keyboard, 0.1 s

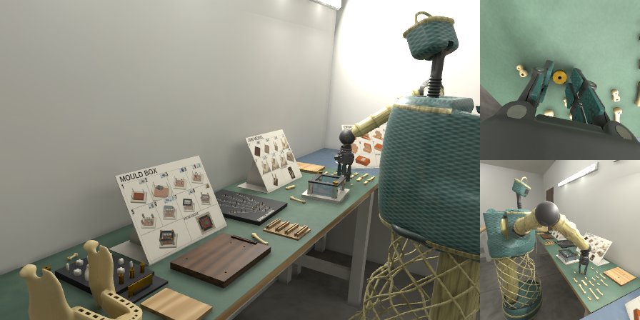R 609 596 2263, 1 100 1, -34 0 94, 34. Base. Camera 1487, 1 22 97, 100 -4 0

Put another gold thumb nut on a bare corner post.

> f3
